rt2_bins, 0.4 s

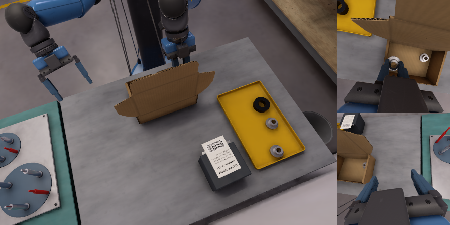R 436 -276 170, 58 27 -76, 42 -91 0, 94. L 418 78 136, 30 6 -95, 18 -98 0, 26. Base. Camera 829 -23 724, -41 4 -91, 19 98 -4

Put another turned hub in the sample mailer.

0 128 128 128 128 128 128 0 129 54 126 128 128 128 255 128 128 128
